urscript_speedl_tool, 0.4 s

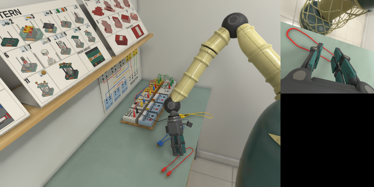R 151 767 721, 10 83 -56, -45 -46 -77, 36. Base. Camera 1647, -3 51 86, 100 6 0

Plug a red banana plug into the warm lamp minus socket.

speedl(in_tool([0.018, 0.019, 0.058, 0.49, 0.06, -0.85]), a=5)
rq_move(173)
set_base([0.000, 0.000, 0.000])
